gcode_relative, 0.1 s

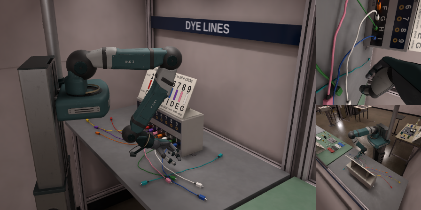R 423 -40 71, 55 -56 -62, 73 68 4, 13, tips 16 27 124, 16 67 126, 6 43 74. Base. Camera 118 -1139 737, 19 92 -34, 98 -21 -1

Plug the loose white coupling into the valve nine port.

G91 G1 X-0.3 Y-1.4 Z-2.6 A0.0 B0.0 C0.0 S13.3
